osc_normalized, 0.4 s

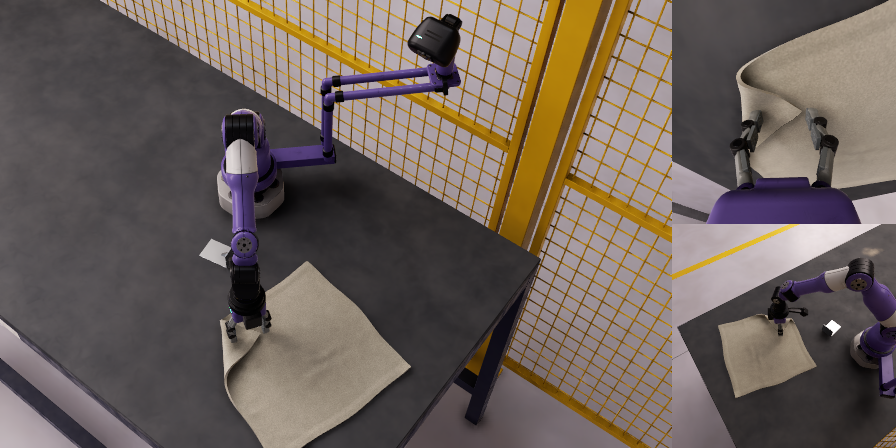R 367 -30 29, 0 -3 -100, -22 97 -3, 53. Camera 1230 -2 1537, -59 9 -80, 13 99 2

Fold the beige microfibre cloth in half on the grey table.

[0.000, -0.005, -0.041, 0.002, 0.006, -0.003, -0.17]
